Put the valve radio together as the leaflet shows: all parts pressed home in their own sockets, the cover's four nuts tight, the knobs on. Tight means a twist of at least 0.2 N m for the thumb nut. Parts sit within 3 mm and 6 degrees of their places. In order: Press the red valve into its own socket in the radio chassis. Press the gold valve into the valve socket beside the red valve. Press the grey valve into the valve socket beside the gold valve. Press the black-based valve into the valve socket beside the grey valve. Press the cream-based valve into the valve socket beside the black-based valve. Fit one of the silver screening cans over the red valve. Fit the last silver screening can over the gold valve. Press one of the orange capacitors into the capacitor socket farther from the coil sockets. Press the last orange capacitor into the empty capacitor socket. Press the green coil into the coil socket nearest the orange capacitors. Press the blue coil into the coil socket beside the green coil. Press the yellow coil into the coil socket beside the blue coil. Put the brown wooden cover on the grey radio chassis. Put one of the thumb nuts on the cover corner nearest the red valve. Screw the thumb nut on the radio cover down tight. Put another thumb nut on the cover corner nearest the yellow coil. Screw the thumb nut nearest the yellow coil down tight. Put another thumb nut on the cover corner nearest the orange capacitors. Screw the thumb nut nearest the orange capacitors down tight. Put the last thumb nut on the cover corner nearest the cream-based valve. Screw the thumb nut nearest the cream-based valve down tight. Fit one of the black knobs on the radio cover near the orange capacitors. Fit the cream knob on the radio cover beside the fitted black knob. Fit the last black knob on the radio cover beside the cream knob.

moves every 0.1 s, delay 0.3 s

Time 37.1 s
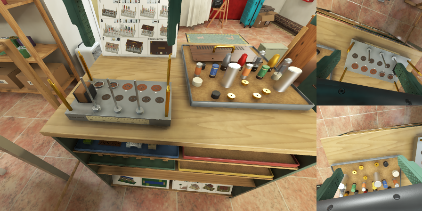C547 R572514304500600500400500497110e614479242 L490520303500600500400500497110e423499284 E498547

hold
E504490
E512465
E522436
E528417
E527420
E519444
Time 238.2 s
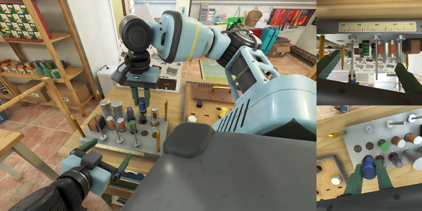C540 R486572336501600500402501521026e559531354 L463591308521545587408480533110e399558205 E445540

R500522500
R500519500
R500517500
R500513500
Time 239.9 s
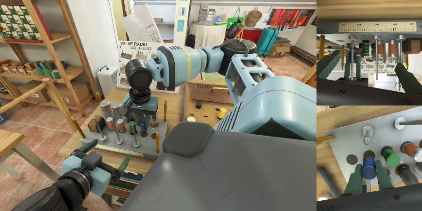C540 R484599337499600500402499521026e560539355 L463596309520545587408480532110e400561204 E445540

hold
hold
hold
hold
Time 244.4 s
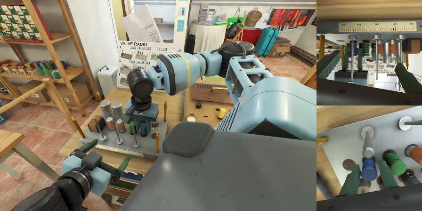C540 R484606337498600500402498521037e560540355 L463596309520545587408480532110e400561204 E445540

R500462500
R503457502e501489498
R513457506500499499500
R524463511500499499509
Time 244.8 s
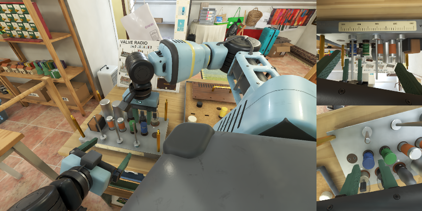C540 R485589336498600501402498521037e561533353 L463591308521545587408480533110e399557205 E445540

R536476517
R544489522
R547497525
R547500526500499499500
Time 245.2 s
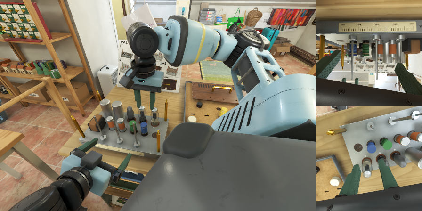C540 R490572338498600501402498520042e566530352 L463592308521545587408480533110e399558205 E445540

R548500523
R550500520
R551500518500500499500
R551502516e531520476
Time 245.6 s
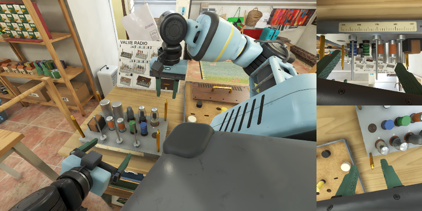C540 R509569348498600500402498520046e584538346 L463591308521545587408480533110e399558204 E445540

R552504515500499499500e533511472
R554505514e534504468
R554504511e531501467
R552501509501500499500e527499468 Le498503501
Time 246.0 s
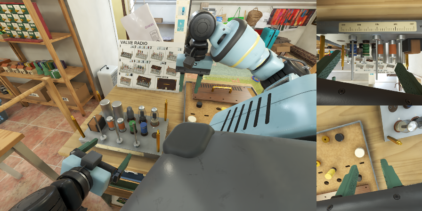C540 R531569356498600500402498519046e598549337 L463592308521545587408480533110e399557204 E445540

R551502508e524499469
R550505508500499499500
R545510508e517503472
R538521506
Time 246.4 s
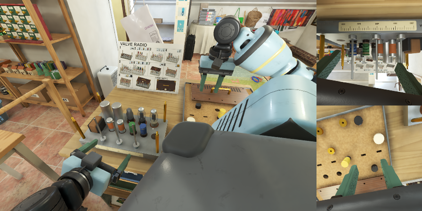C540 R552575362499600500402499518046e611554324 L462596309520545587408480532110e399562205 E445540

R526526504
R515530503
R507528502
R502523501
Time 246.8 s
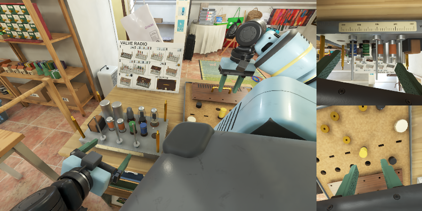C540 R572579365499600500401500517046e619555312 L463595308520545587408480532110e400561204 E445540

R500517501
R499513501
R499507500
hold
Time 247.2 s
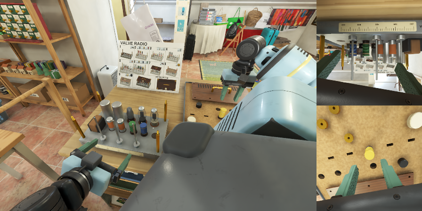C540 R577591366500600500401500517046e621557307 L463595308520545587408480532110e400561204 E445540

R500500500
hold
hold
R500506500e499506501
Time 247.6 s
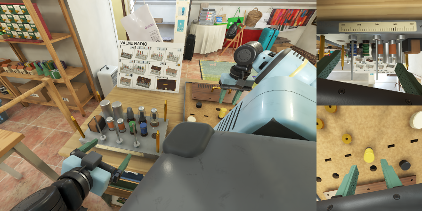C540 R576594366500600500401500517046e621558307 L463595308520545587408480532110e400561204 E445540

R499511500500500499500
R499514499
R500514500
R501517500
R501517500
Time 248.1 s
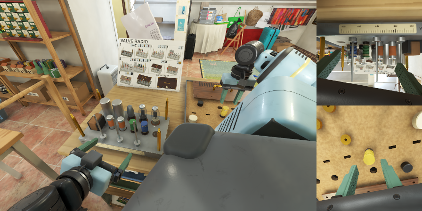C540 R577593366501600500401501517046e622556306 L464591308520545587408480532110e400558205 E445540

R501517500
R501516500
R500513500
R500510499
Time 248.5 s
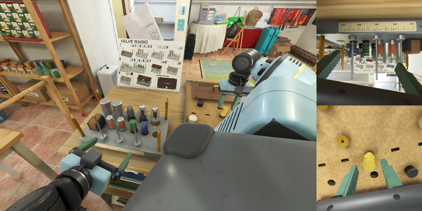C540 R578603370501600500402501518046e623560309 L464593313521545587408480533110e399560210 E445540

hold
R500501500
hold
hold
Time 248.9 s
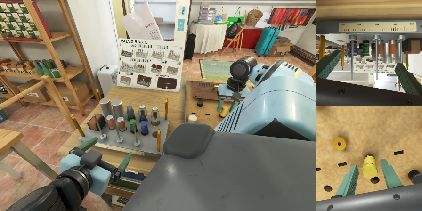C540 R578608370501600500402501518046e623561308 L464594313521545587408480533110e399560210 E445540

R500500500500500500493
hold
R500500500500500500493
R500500500500500500493
hold
R500500500500500500493
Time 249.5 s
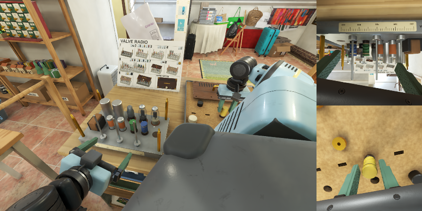C540 R578608370501600500402501518038e623561308 L464594313521545587408480533110e399560210 E445540

hold
R500500500500500500493
hold
hold
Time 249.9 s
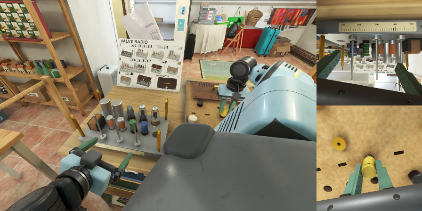C540 R578608370501600500402501518026e623561308 L464594313521545587408480533110e399560210 E445540

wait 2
R500494500
R501488499
R500484499
R500481499
R501476500
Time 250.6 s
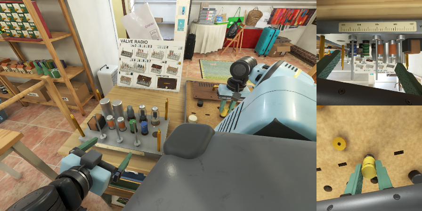C540 R578607370501600500402501518026e623561308 L464594313521545587408480533110e399560210 E445540

R501472500e499492505
R500467500
R497464499
R492463498
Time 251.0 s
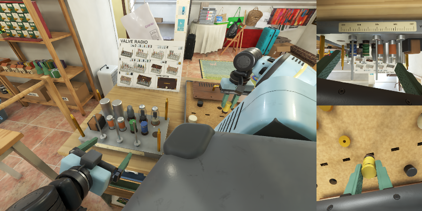C540 R578599369501600500402501518026e623560308 L464594313521545587408480533110e399560210 E445540

R484462498
R472468498e489488525
R460476497499501500500e486484528
R452484497 Le499501501
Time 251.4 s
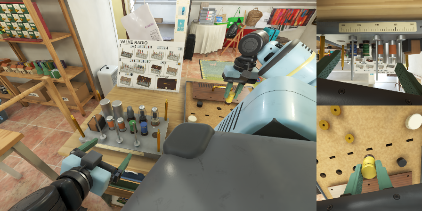C540 R577581364501600501402500518026e621554307 L464591308521545587408480533110e399557204 E445540

R449489497e478488532
R449492494
R449493490
R450496486500501501500
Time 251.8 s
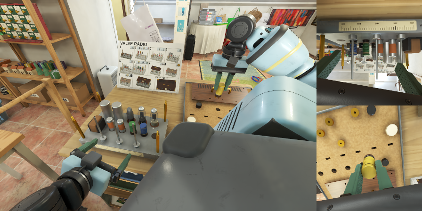C540 R560574364501600500402501518026e614553321 L463595309520545587408480532110e400561205 E445540

R451495482
R454494479
R456495476500500500500
R456496472
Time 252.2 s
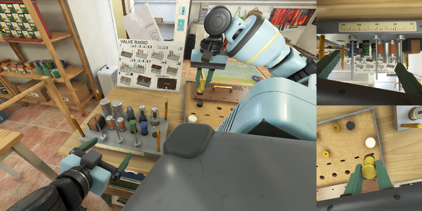C540 R539566359501600500402501519026e604544332 L464590308521545587408480533110e399557205 E445540

R456497469
R457496470500501501500
R457496473e461483517
R462505477
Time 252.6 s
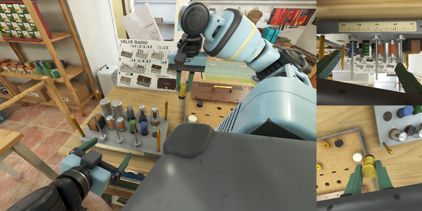C540 R520564348501600500402501520026e590541343 L464590308521545587408480533110e399557204 E445540

R469518481499500500500e474490508
R483530488 Le498505501
R494533495e501504500
R501535499 Le498503501
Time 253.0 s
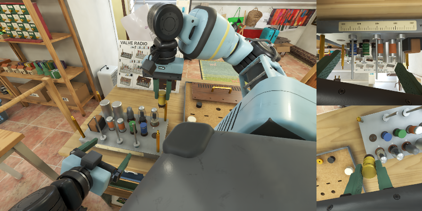C540 R501568338500600501402500520026e572538352 L463594308520545587408479532110e400560204 E445540

R500529501e508500498
R501532500 Le499505501
R498522501e504500499
R501524500
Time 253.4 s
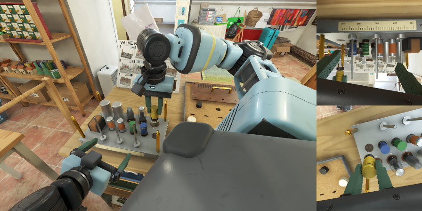C540 R496581334500600500402500520026e570541353 L463593309520544587408479532110e400560204 E445540

R499515501
R501515500
R500509501
hold
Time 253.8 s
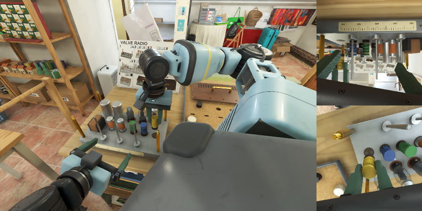C540 R496592335500600500402500520026e571542353 L463593308520545587408479532110e400560204 E445540

hold
R500500500
hold
hold
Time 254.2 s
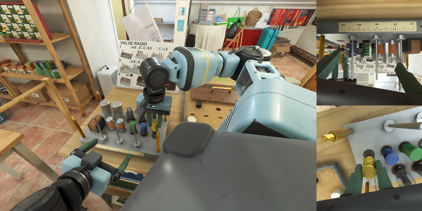C540 R496597335500600500402501520026e571543353 L463595308520545587408480532110e400561204 E445540

R500501500
R500503499
R500504499
R500504500e500497500
R501503500
R501503500
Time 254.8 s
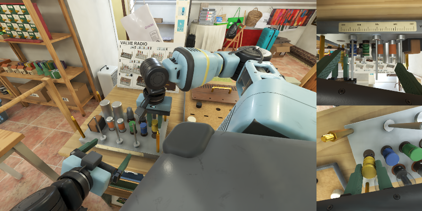C540 R496598335500600500402500520026e571543353 L463595308520545587408480532110e400561204 E445540

hold
hold
hold
hold
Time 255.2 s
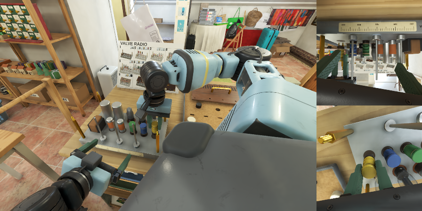C540 R496600335500600500402500520026e571543353 L463595308520545587408480532110e400561204 E445540

hold
R499500499
Re498496500
R499501499
R500503500
R501505500
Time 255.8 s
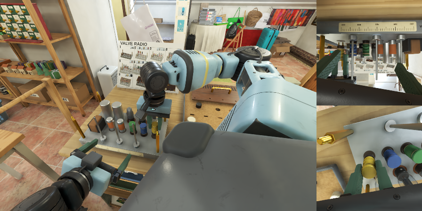C540 R496600334500600500402500520026e571543353 L463595308520545587408480532110e400561204 E445540

R500503500
R500503500
R499504500
R499505499
